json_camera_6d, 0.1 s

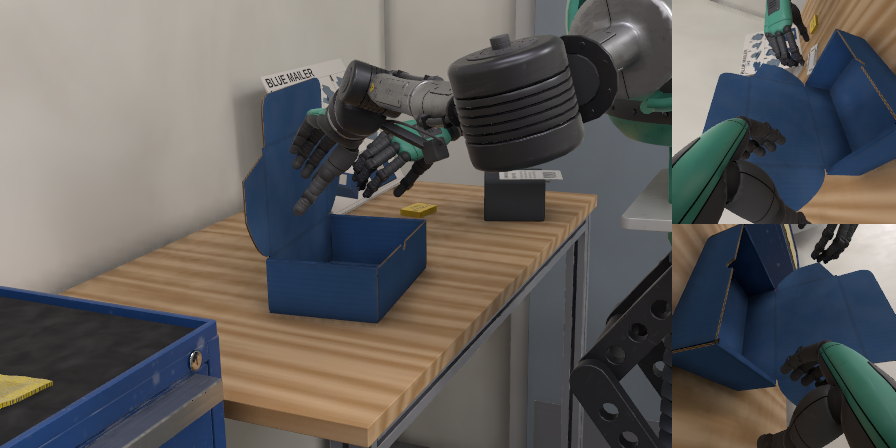R 78 -57 1593, -55 72 44, -63 -1 -77, 72, tips 15 3 125, 21 90 126, 4 90 126, -13 91 122, -27 90 109. L -35 -45 1281, -54 73 42, -13 42 -90, 91, tips 15 6 125, 21 -100 125, 4 -99 125, -12 -99 121, -27 -98 105. Base. Camera 484, -3 -96 -26
{"right": {"position": [0.078, -0.057, 1.593], "rotation": [0.547, 0.699, -0.460, -0.634, -0.013, -0.773], "gripper": 0.072, "thumb": [0.015, 0.003, 0.125], "index": [0.021, 0.090, 0.126], "middle": [0.004, 0.090, 0.126], "ring": [-0.013, 0.091, 0.122], "little": [-0.027, 0.090, 0.109]}, "left": {"position": [-0.035, -0.045, 1.281], "rotation": [0.831, 0.541, 0.130, -0.134, 0.421, -0.897], "gripper": 0.091, "thumb": [0.015, 0.006, 0.125], "index": [0.021, -0.100, 0.125], "middle": [0.004, -0.099, 0.125], "ring": [-0.012, -0.099, 0.121], "little": [-0.027, -0.098, 0.105]}, "base": [0.000, 0.000, 0.000]}

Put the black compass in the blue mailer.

{"right": {"position": [0.082, -0.066, 1.622], "rotation": [0.372, 0.664, -0.648, -0.803, -0.120, -0.584], "gripper": 0.073, "thumb": [0.015, 0.003, 0.125], "index": [0.021, 0.091, 0.126], "middle": [0.004, 0.091, 0.126], "ring": [-0.013, 0.091, 0.122], "little": [-0.027, 0.092, 0.108]}, "left": {"position": [-0.073, -0.072, 1.253], "rotation": [0.870, 0.390, 0.303, 0.111, 0.444, -0.889], "gripper": 0.092, "thumb": [0.015, 0.007, 0.125], "index": [0.021, -0.100, 0.125], "middle": [0.004, -0.100, 0.125], "ring": [-0.012, -0.101, 0.121], "little": [-0.027, -0.100, 0.104]}, "base": [0.000, 0.000, 0.000]}
